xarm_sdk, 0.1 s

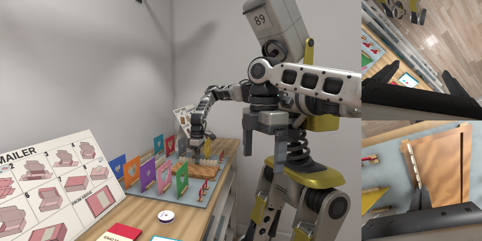R 285 -313 49, 0 0 -100, 59 81 0, 3. L 320 240 252, 0 0 -100, 0 100 0, 110. Base. Camera 642 678 441, -26 -95 -17, -96 27 -2
right.set_servo_cartesian([285.3, -313.1, 48.9, -179.7, -0.1, 143.9])
right.set_gripper_position(21)
left.set_servo_cartesian([319.6, 240.1, 252.1, -180.0, 0.1, -180.0])
left.set_gripper_position(850)
base.move(0.0, 0.0, 0.0)

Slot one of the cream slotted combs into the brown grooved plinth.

right.set_servo_cartesian([285.3, -313.1, 45.9, -179.7, -0.2, 143.9])
right.set_gripper_position(0)
left.set_servo_cartesian([319.7, 240.0, 252.0, -180.0, 0.1, -180.0])
base.move(0.1, 0.0, 0.0)
